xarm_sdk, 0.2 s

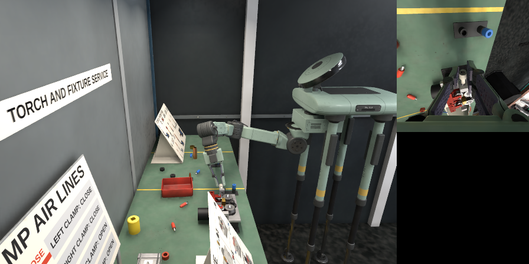R 688 361 98, -24 32 -92, -97 2 26, 17. Base. Camera 784 1392 730, 0 -94 -35, -100 0 -1
arm.set_servo_cartesian([688.2, 360.6, 98.3, 164.2, 17.5, -95.8])
arm.set_gripper_position(118)
base.move(0.0, 0.0, 0.0)

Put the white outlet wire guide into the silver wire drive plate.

arm.set_servo_cartesian([688.5, 366.7, 98.4, 164.2, 17.5, -95.8])
arm.set_gripper_position(63)
